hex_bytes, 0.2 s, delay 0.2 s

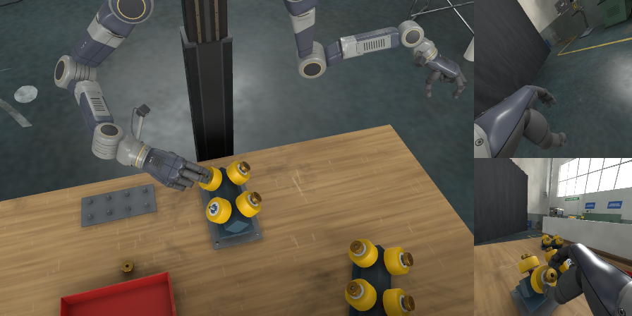R -95 743 581, 68 71 17, 61 -43 -67, 37, tips 15 21 124, 24 73 125, 7 73 125, -10 40 66, -21 39 59. L 666 789 946, 20 97 -14, -94 23 26, 62, tips 15 -8 124, 24 -85 125, 6 -85 125, -10 -40 67, -21 -39 59. Base. Camera 870, 0 76 65, 100 0 0

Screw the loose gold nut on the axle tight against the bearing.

7F77FC8037FA80C36C9C88008008008008008008008008008008008008008008008008008008008008005AC800800800800800800800800800800800800800800800800800800
